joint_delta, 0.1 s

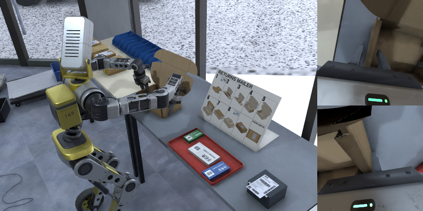R joints 84 15 -95 57 -80 98 -146, 492 -115 824, -34 -5 -94, 15 -99 0, 12. L joints 73 33 -74 102 65 -96 73, 477 121 868, 21 3 -98, 15 -99 0, 41. Torso joints 346. Base. Camera -350 -1436 1948, 42 71 -57, 83 -55 -7

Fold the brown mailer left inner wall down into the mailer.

R492489496475504508487491 L542478529436611440467500 T501 B500500500
